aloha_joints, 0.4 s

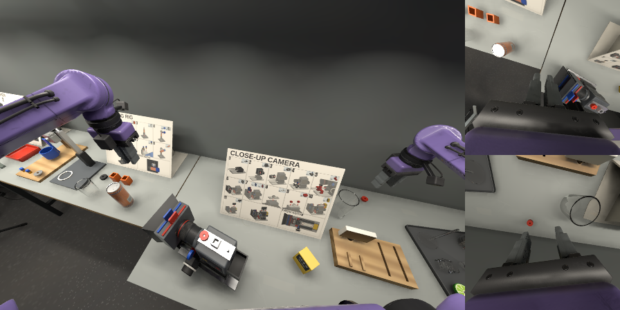R joints 140 85 40 81 -50 -110 27, 445 -590 1046, -1 1 -100, -5 100 2, 50. L joints 131 60 66 102 -27 -122 -110, 479 300 1186, 0 0 -100, -18 -98 0, 12. Torso joints 819. Base. Camera 131 -4 1537, 70 -3 -71, -4 -100 0
[2.282, 1.054, 1.158, 1.774, -0.469, -2.123, -1.913, 0.13, 2.437, 1.480, 0.692, 1.422, -0.865, -1.922, 0.479, 0.53, 0.819, 0.000, 0.000, 0.000]

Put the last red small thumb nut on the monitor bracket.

[2.282, 1.054, 1.158, 1.774, -0.468, -2.124, -1.912, 0.13, 2.010, 1.243, 0.625, 1.062, -0.764, -1.413, -0.135, 0.53, 0.819, 0.000, 0.000, 0.000]
